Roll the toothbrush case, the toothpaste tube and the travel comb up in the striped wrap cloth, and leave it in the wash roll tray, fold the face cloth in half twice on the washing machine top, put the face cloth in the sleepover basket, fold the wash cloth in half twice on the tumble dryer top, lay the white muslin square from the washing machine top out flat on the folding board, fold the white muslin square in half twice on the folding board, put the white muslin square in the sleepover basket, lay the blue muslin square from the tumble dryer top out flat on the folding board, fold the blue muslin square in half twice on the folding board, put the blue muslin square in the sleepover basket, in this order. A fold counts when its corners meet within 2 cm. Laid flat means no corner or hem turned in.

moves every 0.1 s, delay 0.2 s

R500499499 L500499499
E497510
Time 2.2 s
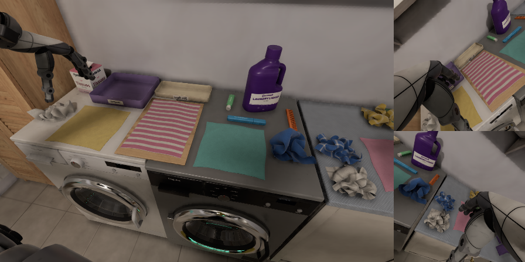C543 R621573301500600500535500594104t509490633i525612635m507613635r489613631e652538201 L418562360500600500465500406104t509510633i525388635m507387635r489387631e354557283 E520543

E490535
E482565
E478583
E479579
E485554
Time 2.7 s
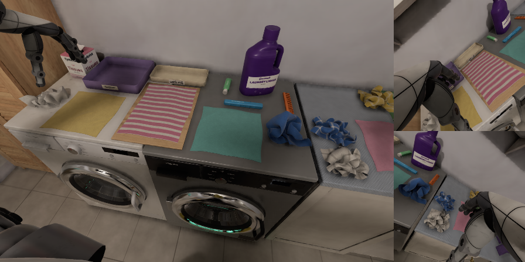C549 R619571306500600500532500595104t509490633i525612635m507613635r489613631e653536207 L414560359500600499468500405104t509510633i525388635m507387635r489387631e352555280 E519550

hold
hold
hold
hold
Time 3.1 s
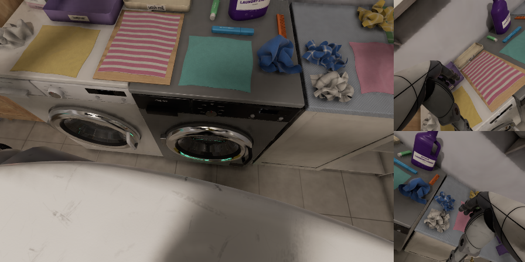C565 R613566319500600500525500597104t509490633i525612635m507613635r489613631e654531223 L405555357500600499475500403104t509510633i525388635m507387635r489387631e349550274 E514565

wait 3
R498500499500500501500
R492502500500500505500
R484504502500500511500e501505503
R475505505500500517500e501507506
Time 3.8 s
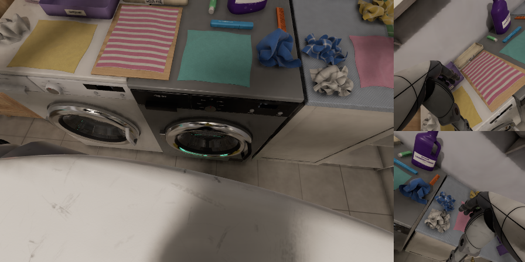C566 R612566320499600500525500597104t509490633i525612635m507613635r489613631e654531224 L404554357500600499475500403104t509510633i525388635m507387635r489387631e349549273 E514566

R466504507500501522500e502514510
R459502508500502528500e501517512
R453498510498503535500e501519513
R449492512496505541500e501524515
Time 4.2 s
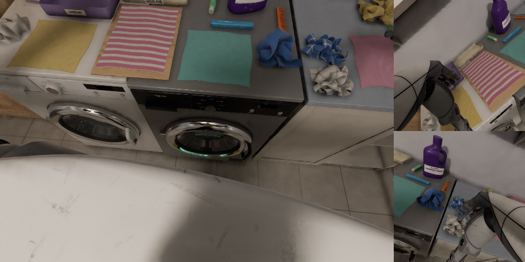C566 R599568323473596500525507597104t509490633i525612635m506613635r489613631e655535227 L404554357500600500475500403104t509510633i525388635m507387635r489387631e349549273 E514566

R448484514494508546500e500527517 Le500499500
R451476518490510551500e498530520
R457469524486513555500e497531521
R468465532482516559500e495534521
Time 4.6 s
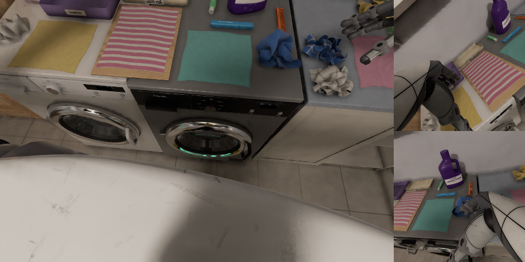C566 R575562328423564499522529593104t509490633i525612635m506613635r489613631e655543233 L404555357500600499475500403104t509510633i525388635m507387635r489387631e349549273 E514566

R481465541477518562500e493536522
R497471551471520563500e490537525
R511482560465522564500e488536526
R521495566461523564500e486533527
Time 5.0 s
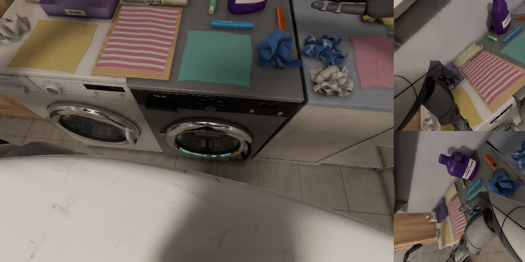C566 R562545344402486513500566575104t509490633i525612635m506613635r489613631e653556243 L404555356500600500475500403104t509510633i525388635m507387635r489387631e349549273 E514566

R528509567458523562500e485529527
R530518563457523558500
R527522555457522555500 L500499498
R521521544457521552500e490499527
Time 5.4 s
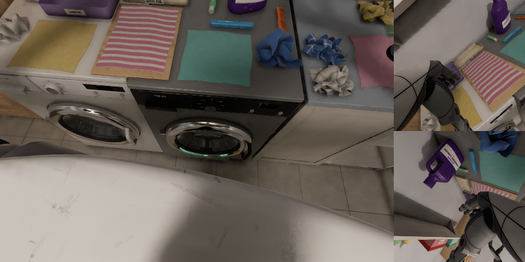C566 R574542374453438563449577539104t509490633i525612635m506613635r489613631e648569254 L404554356500600499475500403104t509510633i525388635m507387635r489387631e349549273 E514566

R513517531458519547500e492490526
R504515518459517542500e494482525
R499513507460516537500e496473524
R497516497460515531500e497472521
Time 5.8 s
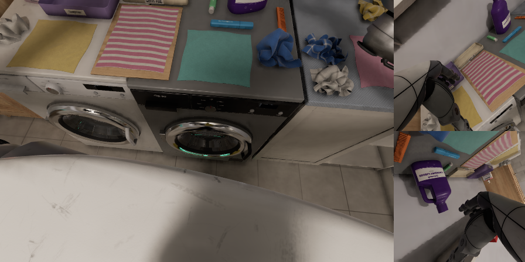C566 R583552393511476596412542521104t509490633i525612635m506613635r489613631e643570265 L404555356500600499475500403104t509510633i525388635m507387635r489387631e349549273 E514566

R499520489460514525500e497472518
R502525483462512519500e498476513
R507527479464511515500e498480510
R511528477465510513500e498484508
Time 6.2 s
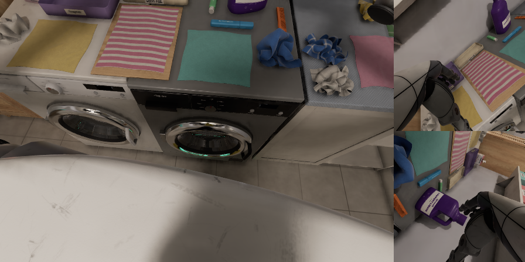C566 R584563391529539587404515525104t509490633i525612635m506613635r489613631e642560273 L404555356500600499475500403104t509510633i525388635m507387635r489387631e349549273 E514566

R513527475466508511500e499488505
R513524474469505510500e499491504
R511519473472503510500e499494503
R509514473475501510500e500495501
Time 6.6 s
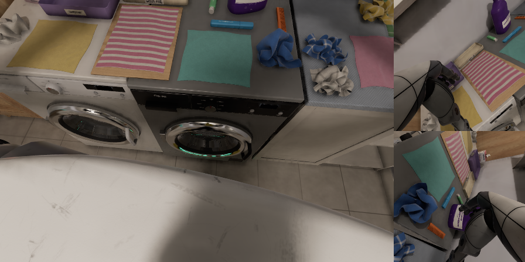C566 R588577380528580554406512531104t509490633i525612635m506613635r489613631e642554275 L404555356500600499475500403104t509510633i525388635m507387635r489387631e349549273 E514566

R506509474478499510500e499496503
R504505476480498510500
R502502479483498510500
R501499481487498508500
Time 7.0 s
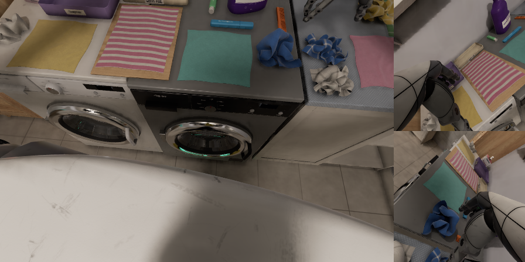C566 R590583368515596523404509528104t509490633i525612635m506613635r489613631e642551275 L404554356500600499475500403104t509510633i525388635m507387635r489387631e349549273 E514566

R501498484489498507500
R501497487492498506500
R500497491494498505500
R500498494496499503500
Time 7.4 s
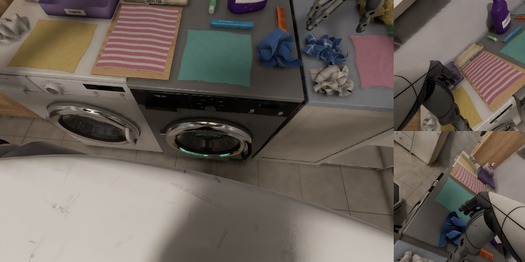C566 R590583360503600505403502524104t509490633i525612635m506613635r489613631e643551275 L404554356500600499475500403104t509510633i525388635m507387635r489387631e349549273 E514566

hold
hold
hold
hold
hold
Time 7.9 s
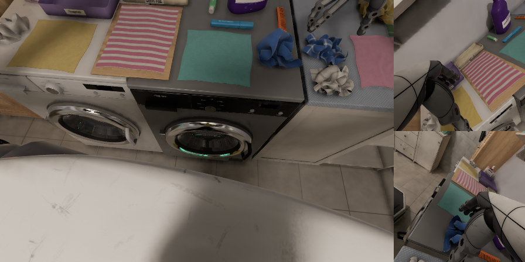C566 R589582358500600500403500522104t509490633i525612635m506613635r489613631e642551275 L404554356500600499475500403104t509510633i525388635m507387635r489387631e349549273 E514566

R501499498
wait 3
L501499499
L502501501500502500500
L505504503500504499500e502505507
L508507506500506498500e503509510
L511509510501508498500e504512513
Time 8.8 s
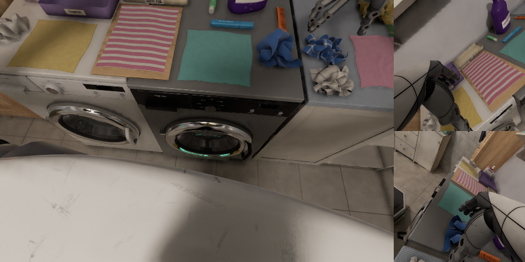C566 R589582357500600500403500522104t509490633i525612635m506613635r489613631e643551275 L405555357500600499474500403104t509510633i525388635m507387635r489387631e349549273 E514566

L516512513501510498500e506514518
L521514516502513497500e508517522
L527515518502515496500e510518525
L533515520503517496500e513519530
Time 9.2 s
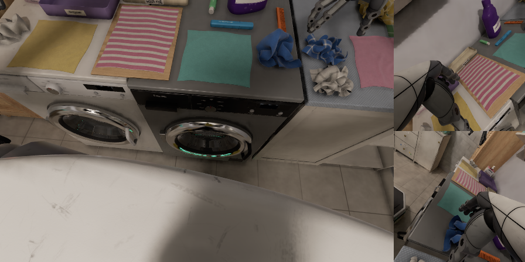C566 R589583357500600500403500522104t509490633i525612635m506613635r489613631e643551275 L409559361503600499463500407104t509510633i525388635m507387635r489387631e351555278 E514566

L540515522504519497500e517517536
L548515522505521498500e520517539
L555513522506523498500e524514543
L560510521507524498500e527513544
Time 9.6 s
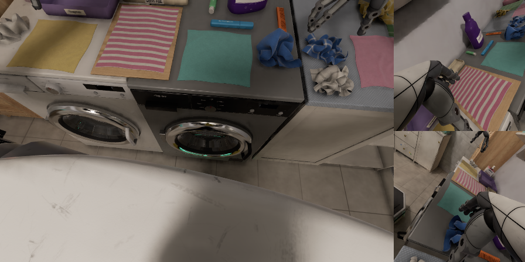C566 R589582357500600500403500522104t509490633i525612635m506613635r489613631e643551275 L423566370507600501441505419104t509510633i525388635m507387635r489387631e356561290 E514566

L564508518508525499500e530506546
L567506515509525500500e532501545
L568504511510525501500e534497544
L568501508511524502500e535493542
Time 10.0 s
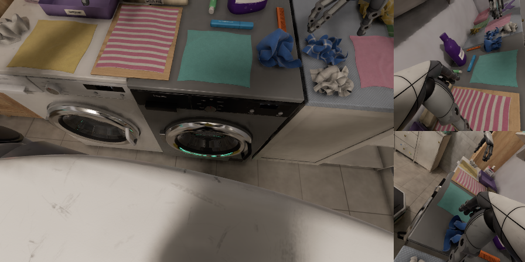C566 R589583357500600500403500522104t509490633i525612635m506613635r489613631e643551274 L448571379509599506417511445104t509510633i525388635m507387635r489387631e367565309 E514566

L565500505511523503500e535488539
L560499502510522503500e534484535
L554499499510520503500e532483530
L547499498510518503500e531484526
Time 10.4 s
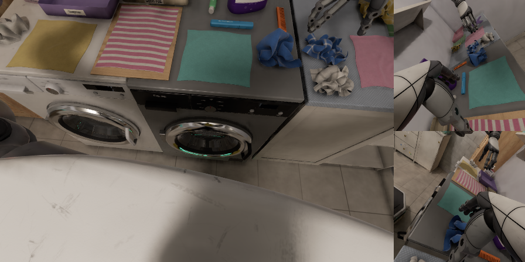C566 R589583357500600500403500522104t509490633i525612635m506613635r489613631e642551274 L476573384508598516403512479104t509510633i525388635m507387635r489387631e381561326 E514566

L540499497509515503500e527485521
L532499497508512503500e523485517
L525498497507510503500e518485513
L517499497505508502500e514491509
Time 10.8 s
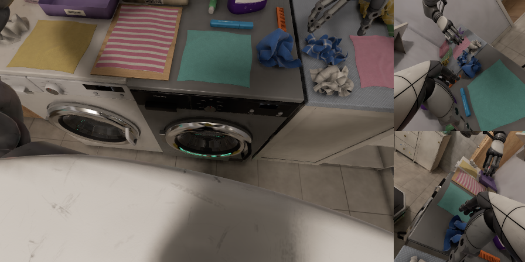C566 R589583357500600500403500522104t509490633i525612635m506613635r489613631e642551274 L496573384508596527400507507104t509510633i525388635m507387635r489387631e393554337 E514566

L510499498e508495505
L504499499501502500500e505499503
L500499499
hold
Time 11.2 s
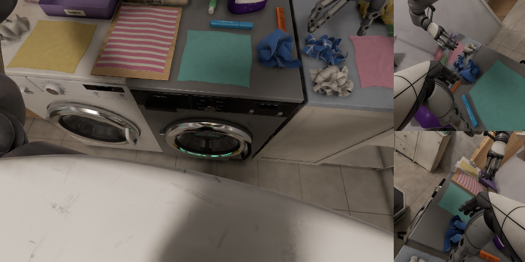C566 R589583357500600500403500522104t509490633i525612635m506613635r489613631e642551274 L505573384508594533402502518104t509510633i525388635m507387635r489387631e398549341 E514566

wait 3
L499499498
hold
L499498498
hold
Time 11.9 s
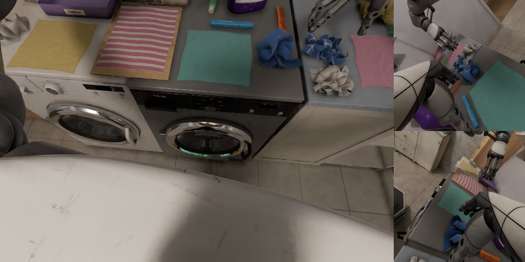C566 R589582357500600500403500522104t509490633i525612635m506613635r489613631e642551274 L505573384508594533402502519104t509510633i525388635m507387635r489387631e399548341 E514566

hold
hold
B505499503
B515498510
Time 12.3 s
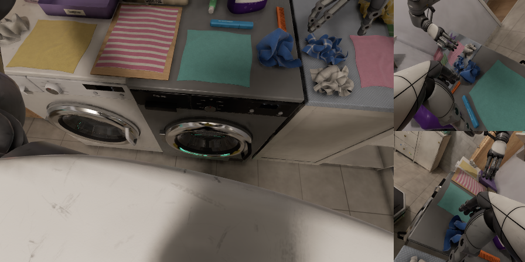C566 R589582357500600500403500522104t509490633i525612635m506613635r489613631e642551274 L505572384508594533402502519104t509510633i525388635m507387635r489387631e398548341 E514566

B527498517
B537497523
B542497526
L499500500 B541496525
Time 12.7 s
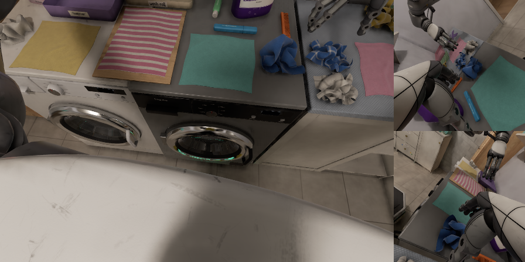C565 R589582358500600501403500522104t509490633i525612635m506613635r489613631e642551273 L505572385508594533402502519104t509510633i525388635m507387635r489387631e399548342 E514566

B535497522
B525498517
B513499509
hold
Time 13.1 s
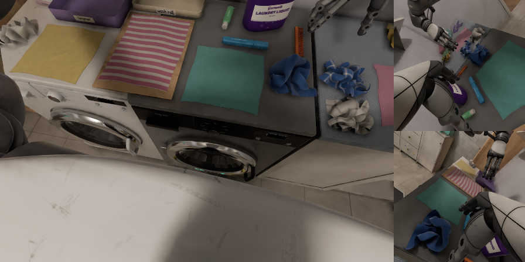C566 R589583356500600500403500522104t509490633i525612635m506613635r489613631e642551271 L504573383508594533402502519104t509510633i525388635m507387635r489387631e398548339 E514566

hold
hold
hold
hold
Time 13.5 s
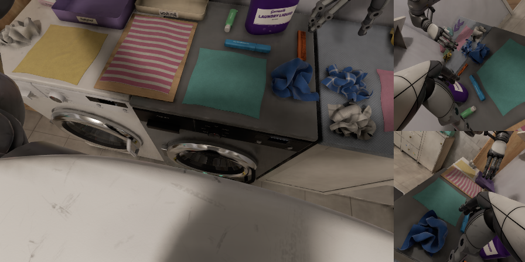C566 R589582357500600500403500522104t509490633i525612635m506613635r489613631e643551274 L505572383508594533402502519104t509510633i525388635m507387635r489387631e398548341 E514566

hold
hold
hold
E491488
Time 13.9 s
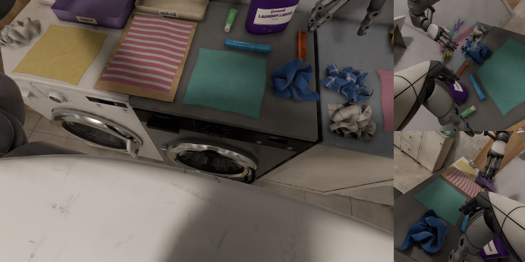C566 R589582357500600500403500522104t509490633i525612635m506613635r489613631e642551274 L505572383508594533402502519104t509510633i525388635m507387635r489387631e398548341 E514566

E471465
E451441
E443432
E455446
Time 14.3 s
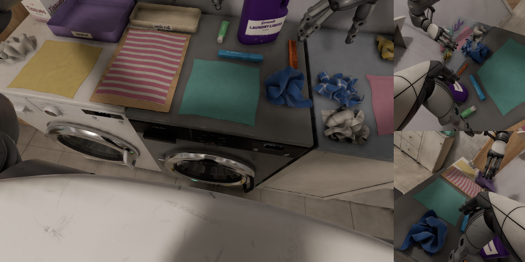C561 R582584361500600500401500517104t509490633i525612635m506613635r489613631e640552281 L496574382506594533401502513104t509510633i525388635m507387635r489387631e392549333 E511562

hold
hold
hold
hold
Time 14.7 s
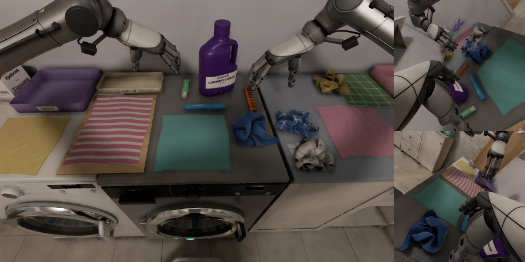C549 R557588370500600500400500498104t509490633i525612635m506613635r489613631e629556302 L469578375500594534400502495104t509510633i525388635m507387635r489387631e376554309 E500549

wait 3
Ri499500500m500497500
Ri497500500m499479497r499486501
Ri494500500m499449481r499458493
Ri493500500m500442455r500436464
